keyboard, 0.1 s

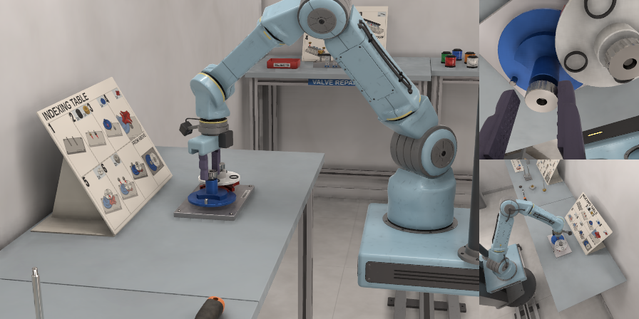R -68 499 1644, 0 100 -1, 50 1 86, 38. Base. Camera 1387, -1 28 96, 100 2 0

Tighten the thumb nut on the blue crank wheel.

-
